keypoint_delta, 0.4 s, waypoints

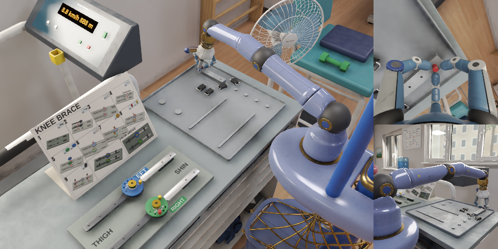R 84 1107 1463, -13 98 16, 37 -10 92, 22, tips 0 -19 132, 16 9 132, -17 9 133. Base. Camera 1138, 1 72 69, 100 -1 0

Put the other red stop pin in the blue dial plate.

R499504500500501496503500504t500500500i500500500m500500500 B500500500
